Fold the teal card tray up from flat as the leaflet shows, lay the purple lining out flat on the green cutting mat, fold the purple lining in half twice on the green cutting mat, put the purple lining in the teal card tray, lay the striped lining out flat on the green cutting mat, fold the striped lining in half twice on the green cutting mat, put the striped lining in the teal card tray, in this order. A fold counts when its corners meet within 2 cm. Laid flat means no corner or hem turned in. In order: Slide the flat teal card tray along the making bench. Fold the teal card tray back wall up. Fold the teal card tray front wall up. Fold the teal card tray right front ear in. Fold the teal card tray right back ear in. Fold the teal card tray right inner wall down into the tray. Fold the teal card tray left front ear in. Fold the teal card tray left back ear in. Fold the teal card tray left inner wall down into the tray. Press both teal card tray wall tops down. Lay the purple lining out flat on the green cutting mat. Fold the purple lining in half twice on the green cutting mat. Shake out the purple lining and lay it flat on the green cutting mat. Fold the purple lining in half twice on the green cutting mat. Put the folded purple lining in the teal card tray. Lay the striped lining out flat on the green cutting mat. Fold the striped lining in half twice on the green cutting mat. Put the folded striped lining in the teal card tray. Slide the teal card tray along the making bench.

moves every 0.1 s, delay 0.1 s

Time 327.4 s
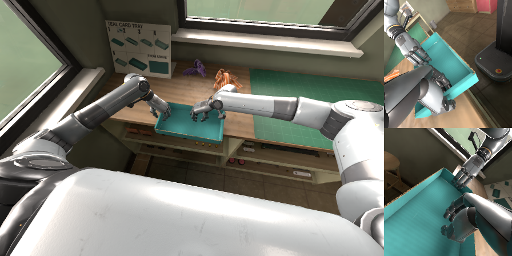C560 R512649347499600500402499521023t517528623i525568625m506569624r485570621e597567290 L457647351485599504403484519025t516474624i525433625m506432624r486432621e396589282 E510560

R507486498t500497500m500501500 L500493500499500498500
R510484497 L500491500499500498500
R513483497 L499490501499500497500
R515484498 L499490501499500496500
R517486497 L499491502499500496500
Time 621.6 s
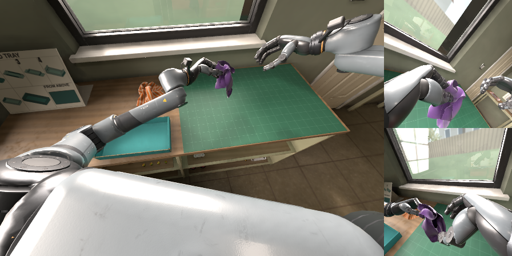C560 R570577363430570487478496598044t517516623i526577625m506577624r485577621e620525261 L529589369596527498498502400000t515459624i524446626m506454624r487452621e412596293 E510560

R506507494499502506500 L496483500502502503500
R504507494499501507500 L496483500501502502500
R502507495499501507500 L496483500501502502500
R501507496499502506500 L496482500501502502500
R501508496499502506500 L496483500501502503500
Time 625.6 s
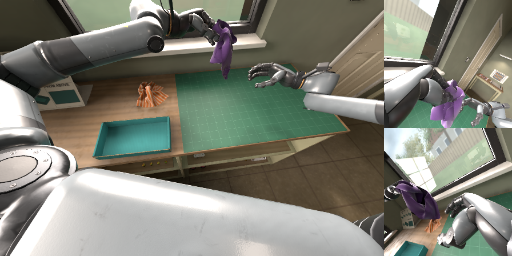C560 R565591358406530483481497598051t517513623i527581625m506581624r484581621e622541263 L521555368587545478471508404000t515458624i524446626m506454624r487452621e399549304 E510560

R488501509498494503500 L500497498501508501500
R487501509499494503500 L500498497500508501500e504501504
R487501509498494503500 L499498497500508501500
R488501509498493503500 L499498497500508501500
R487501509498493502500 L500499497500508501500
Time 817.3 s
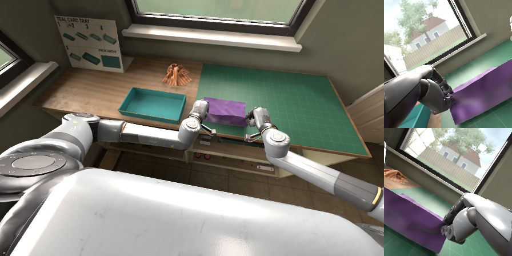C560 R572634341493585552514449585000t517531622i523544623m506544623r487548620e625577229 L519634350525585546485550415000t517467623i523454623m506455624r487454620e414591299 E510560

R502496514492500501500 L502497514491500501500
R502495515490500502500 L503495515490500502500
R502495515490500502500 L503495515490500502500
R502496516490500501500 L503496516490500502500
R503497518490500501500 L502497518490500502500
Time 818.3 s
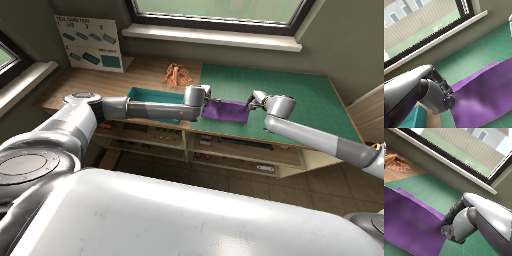C560 R575634359487598516517486598000t517531622i523544623m506544623r487548620e624566254 L522633368519598511483514402000t517467623i523454623m506455624r487454620e422580311 E510560

R504508522490500502500 L503509523490500502500
R504510522491500501500 L503510522491500502500
R504512521491501501500 L503512520492500502500e518493508
R504514520492501501500 L502513519492500501500
R503514517493500501500 L502513518493500501500
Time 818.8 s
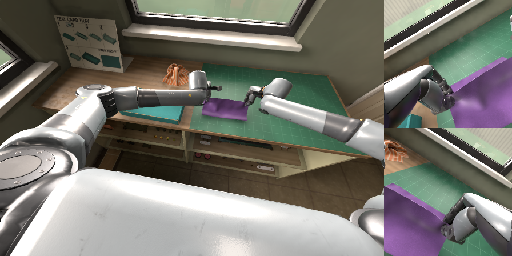C560 R577639369484599500517502598000t517531622i523544623m506544623r487548620e619566265 L523639378516599495483498401000t517467623i523453624m506455624r487454620e430577315 E510560

R503513514494500501500 L502513515494500501500
R503510512495500500500 L502510512496500501500
R502508509497500500500 L501508509497499501500
R501505505 L500504505
L500501502500500500500
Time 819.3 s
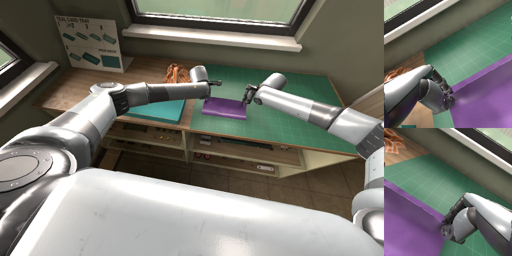C560 R578645375483598491517512598000t517531622i523544623m506544623r487548620e613567275 L524645385515598485484488402000t517467623i523453624m506455624r487454620e439577317 E510560

hold
hold
hold
hold
hold
hold
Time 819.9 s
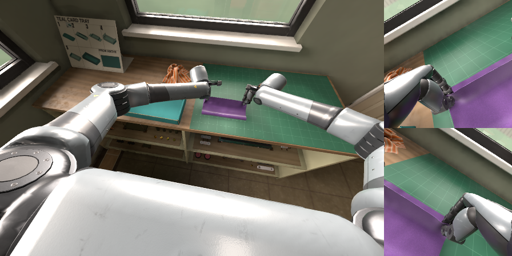C560 R578645376483598491517511598000t517531622i523544623m506544623r487548620e612568275 L524645385515598486484488402000t517467623i523453624m506455624r487454620e439577317 E510560

hold
R500501502499500500500 L500501501499500500500
R501503503498500500500 L500503503498500500500
R501505505497500500500 L501505506497500500500
R501506506496500501500 L501506506497500501500
R501506506496500501500 L501507506496500501500
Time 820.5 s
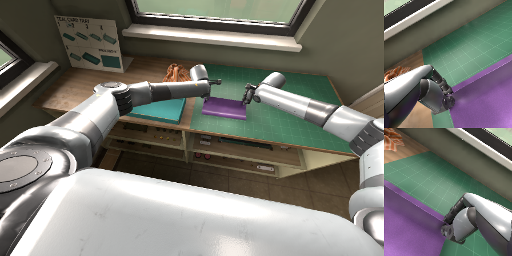C560 R578647377483598488517515597000t517531622i523544623m506544623r487548620e611568277 L524646387515597482484485403000t517467623i523453624m506455624r487454620e442577318 E510560

R501506506497500501500 L500507505496500501500
R501506505497500500500 L501506505
R501505503 L501505504499500500500
L500503502499500500500
R500501500500500500500
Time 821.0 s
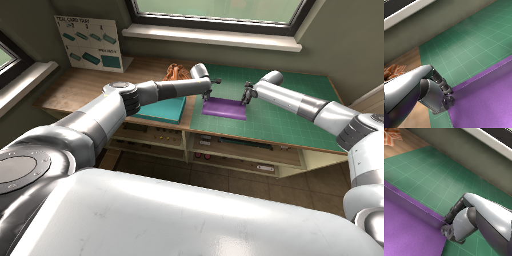C560 R579650380482597483517520596000t517531622i523544623m506544623r487548620e606569281 L525650389513596477484479403000t517467623i523453624m506455624r487454620e448577318 E510560

hold
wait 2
R500498500m500501500 L500498500m500501499
R500497501t500499500i500505501m500508501r499507501 L500497501t500499500i500497501m500493501r499493501
R500496501t500492501i502519503m500517502r499516502 L500496501t500508501i502482503m500480502r498481502
R500495501t500488502i502527503m500525502r498527502 L500496501t500515501i502474501m500475502r498473501
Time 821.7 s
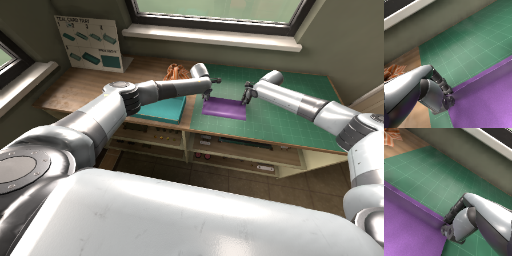C560 R579650380482597483517520596000t517531622i523545623m506546623r487549621e606569282 L525649390513596477484480403000t517467623i523453624m506453623r487452620e448577318 E510560

R500494501t500489501i503527500r498518500e501494502 L500494501t500515501m500477501r498478500
R500493501m500512500 L500493501i501486499m500486499r499488499
R500491501t500497500m500509499r500505499 L500492501i501493499r500495499
R500489500 L500489500t500501500
R500485499m500504500 L500484499i500498500r500499500
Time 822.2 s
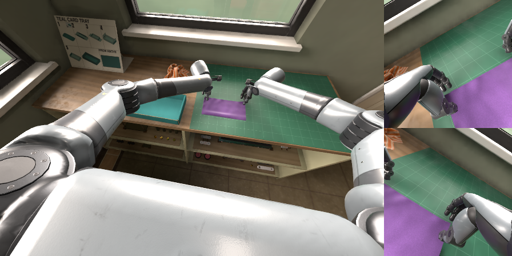C560 R579646380482597483517520597038t517519623i526575625m506572625r485573621e606567282 L525646390513596477484479403040t517482624i526426625m506425624r485425621e447576318 E510560

R499481498 L500480498e492489504
R499480498 L500480497
R499482497 L499483496
R500486497 L499486496
R500490498 L499490498
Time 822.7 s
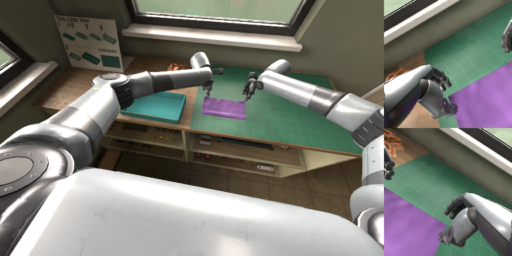C560 R579637380482597483517520597041t517518624i526576624m506576625r485576621e609563280 L525637389513596477484480403042t517482624i526424625m506424624r485424621e443571320 E510560

R499495499 L500495499
L500498500
hold
hold
R499500498502500500500t500503500i500498500m500497500r500497500 L501501499501502499500t500497500i500503500m500502500r500503500
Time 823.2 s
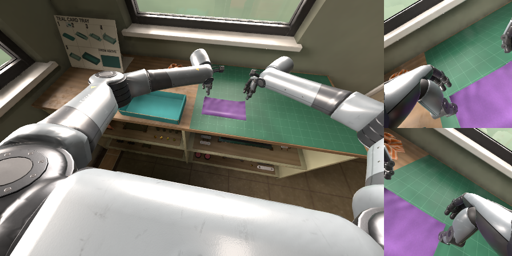C560 R579634379482597483517520596041t517518624i526576624m506576625r485576621e610561280 L524634388513596477484480403042t517482624i526424625m506424624r485424621e442570320 E510560

R498501495503499499500t500509500i499492500m500491500r501491500 L502502498503504499500t500491500i499508500m500508500r501508500
R498503493505499499500t500512500i499489500m500488500r501487500 L503502497505506498500t500488500i499512500m500511500r501512500
R496504492508498499500t500511500i499489500m500488500r501487500 L504503497507509497500t500488500i499512500m500512500r501512500
R495504490509498499500t500501500i500499500m500499500r500495499 L504504496509511496500t500499500i500501500m500501500r500505500
R494505489510498498500t501505499i500497499m500498499r500496499e510504484 L504505496510512495500t500495499i500503499m500501500r500505500
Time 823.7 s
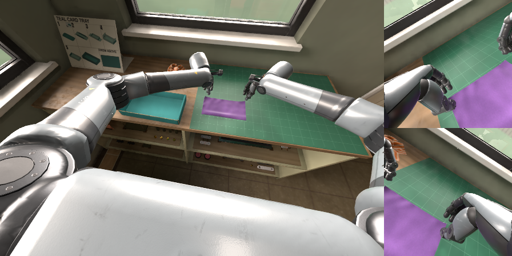C560 R577635376484598492515510598018t517530624i525565625m506563625r486563622e615563274 L526635388515598484472489405018t517470624i525436625m506436624r486437621e438572319 E510560

R494505490511498498500t500503500i500496500m500496500 L504504495510512495500t500497500i500504500m500504500
R494506489511497498500i500496500m500495500r500498500 L505505495510512496500t500497499i500503500m500502500
R494506489511497498500t500503500i500497500 L505505496510512496500t501493498i500505499m500503499
R495506489511497499500t500503499 L506505496510513495500t500499500i500502500m500503500
R494506489511497499500t501508498i500496499m500498499 L505506496510513495500t500497500i500503500m500502500
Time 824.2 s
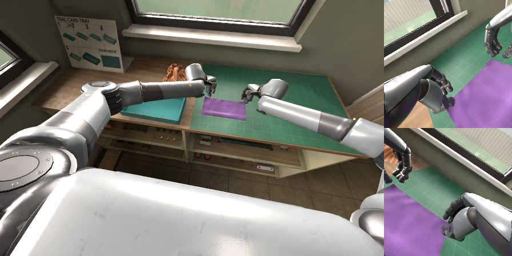C560 R574639371488599512510490599011t517533623i525561624m506560625r486560621e619569264 L529638386521598499451509413010t517465622i525440624m506438624r486440621e433577316 E510560

R493506489511498498500t500499500i500501500m500499500 L504505496509512495500t499503501i500500501
R494506489511498498500t500503500i500499500m500498500 L503505496509512495500t500499500i500501500
R494506489511497498500t500505498i500497499m500498499 L504505496510512495500t500501501i500499500m500501500
R495508491511497498500t500507498 L504507496510512496500
R496510492510498499500t499496501i500500501m500502500 L504509497510512496500
